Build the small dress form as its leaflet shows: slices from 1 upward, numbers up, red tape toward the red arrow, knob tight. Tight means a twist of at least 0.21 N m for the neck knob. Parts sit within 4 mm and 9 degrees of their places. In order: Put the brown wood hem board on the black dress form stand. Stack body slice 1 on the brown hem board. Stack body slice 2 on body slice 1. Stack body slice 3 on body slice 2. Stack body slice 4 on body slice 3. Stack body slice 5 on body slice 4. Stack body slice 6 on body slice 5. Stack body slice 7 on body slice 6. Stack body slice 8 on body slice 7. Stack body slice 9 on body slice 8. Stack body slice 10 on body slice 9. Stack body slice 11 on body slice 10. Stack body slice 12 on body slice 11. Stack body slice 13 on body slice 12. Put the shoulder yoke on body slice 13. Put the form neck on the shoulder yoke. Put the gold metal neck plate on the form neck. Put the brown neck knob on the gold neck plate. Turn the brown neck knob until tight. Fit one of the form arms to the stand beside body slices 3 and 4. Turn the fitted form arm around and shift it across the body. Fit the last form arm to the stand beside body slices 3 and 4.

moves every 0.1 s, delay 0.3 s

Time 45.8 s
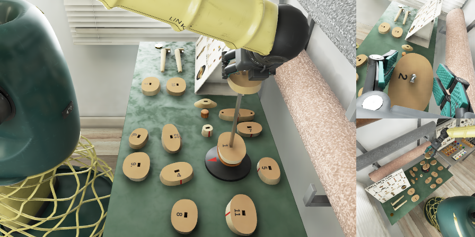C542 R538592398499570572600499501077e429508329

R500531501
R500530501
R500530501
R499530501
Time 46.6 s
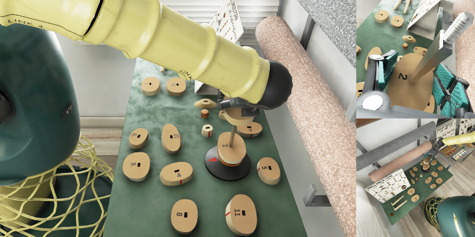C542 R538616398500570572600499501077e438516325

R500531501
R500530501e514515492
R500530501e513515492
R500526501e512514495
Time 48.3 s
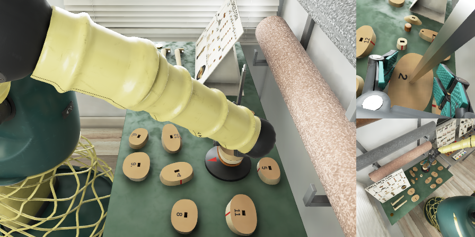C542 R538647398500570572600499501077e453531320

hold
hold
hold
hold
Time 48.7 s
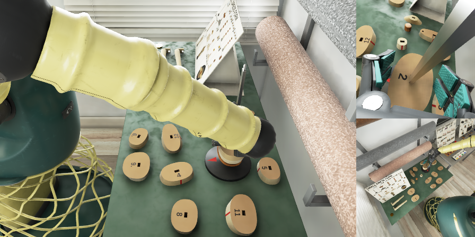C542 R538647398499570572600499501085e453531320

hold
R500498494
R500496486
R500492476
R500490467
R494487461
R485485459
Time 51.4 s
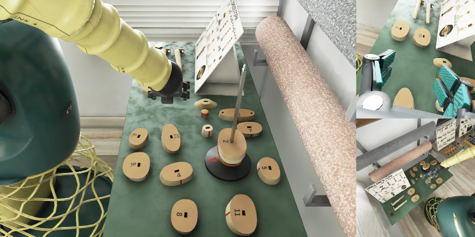C542 R492638441502570571600500497085e440514331

R482508551
R480510549501501500500
R478513548
R478517547
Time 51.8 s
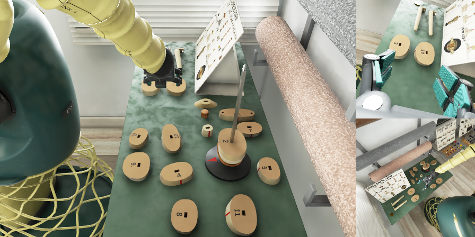C542 R487641463502570571600500497085e450517343

R480524545
R484530539
R490533525
R496532511e533544503
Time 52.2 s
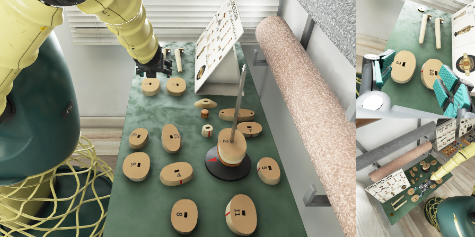C542 R478647484503570571600500496085e463525355

R499527503
R500520501
R500512500500501500500
R500506500
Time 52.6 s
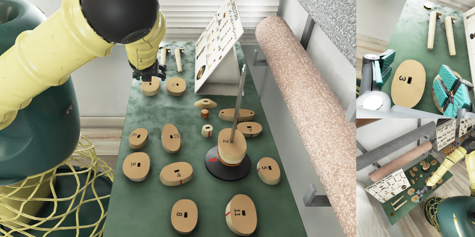C542 R473660495503570572600500496085e479543361

R500503500
hold
hold
hold
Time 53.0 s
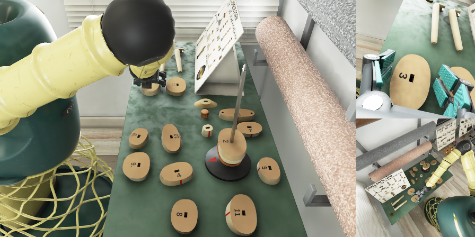C542 R473666495503570572600500495085e484551361

R499500501500500500478
hold
R500500500
hold
hold
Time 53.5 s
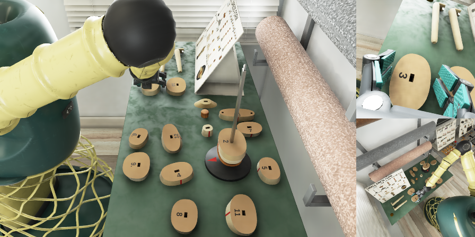C542 R473666495503570572600500495084e484551361

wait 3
R500493500
R500484500
R500474499
R502466497
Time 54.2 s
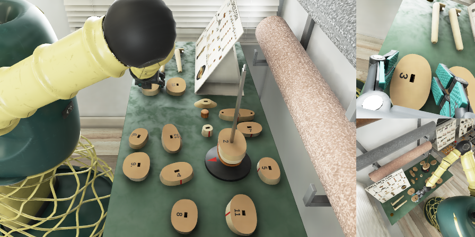C542 R473666495503570572600500495075e484551361

R509460488
R515456478500499500500
R519456471
R521459469
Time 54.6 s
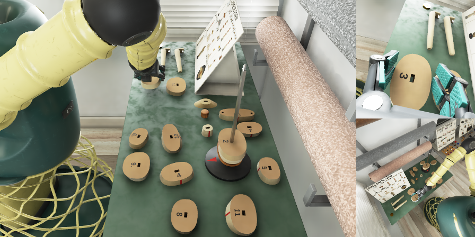C542 R474656495503570572600500495075e476539361

R522461469499499500500
R523462468
R524462466
R524463465500499500500e461479488
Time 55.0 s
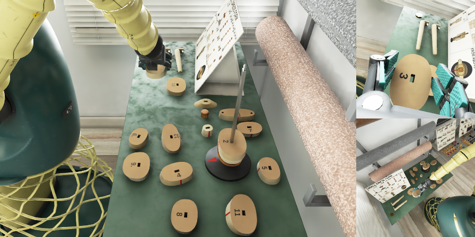C542 R481638483503569572600500496075e455517356

R524463465e466484487
R524463465
R524464466
R524465466499499500500
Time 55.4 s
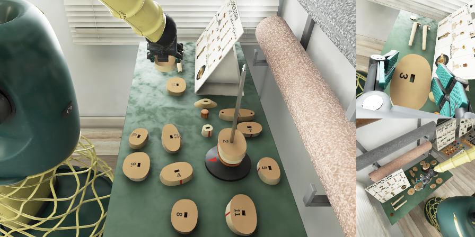C542 R491621469502569572600500497075e435504353

R525466465
R525466465
R525466465
R526467465500499500500
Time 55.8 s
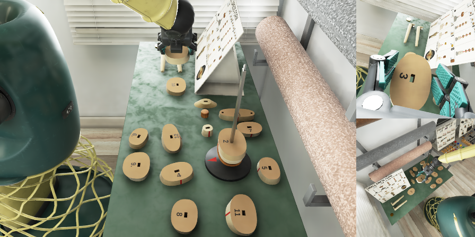C542 R500606454501570572600500498075e423499348

R527469464
R528470463
R527471461
R528474460500499500500
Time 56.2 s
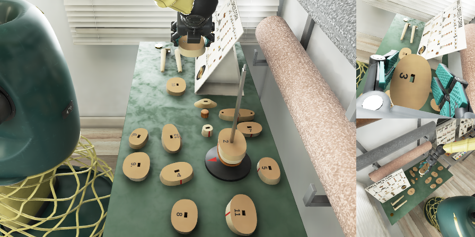C542 R511591439501570572600500499075e416497344

R530479458
R531485456
R530494455
R528503457499500500500
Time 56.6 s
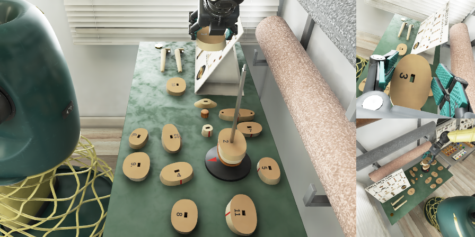C542 R522578422500569572600500500075e416499339

R522510467
R514513480
R506511492
R502508499
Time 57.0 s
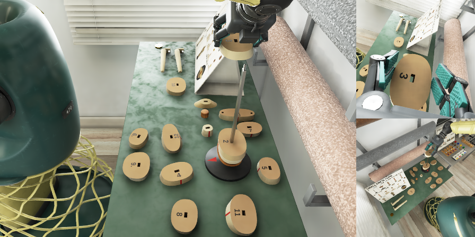C542 R534574403499569572600500501075e422503332

R501504501
hold
hold
R499500500
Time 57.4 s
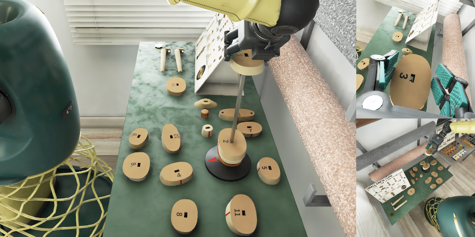C542 R538579397499570572600500501075e425506330

hold
R500500501
R501501501
R501502501
R500502501
R500502501
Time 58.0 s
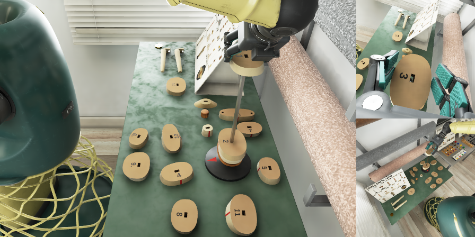C542 R538579397500570572600500501075e425506330

R500503500
R500504500
R500505500
R500504500
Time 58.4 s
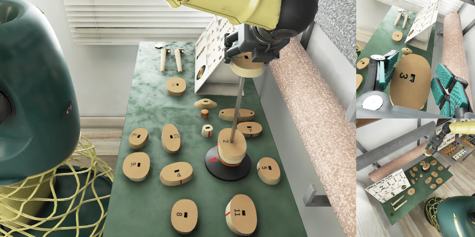C542 R538580398500570572600500501075e426506330

R500504500
R500503500
R500503501
R500503501
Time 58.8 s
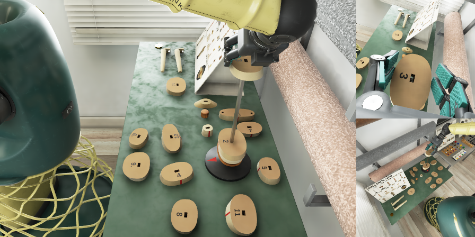C542 R538582397499570572600500501075e427507330

R500503500
R500502500
R500503500
R500503501
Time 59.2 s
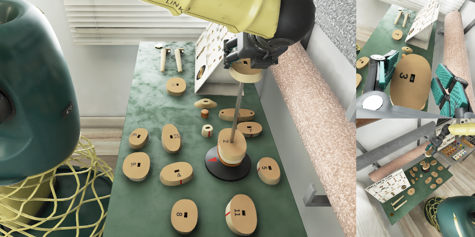C542 R538584397500570572600500501075e427507330

R500504500
R500504500
R500505501
R500505501
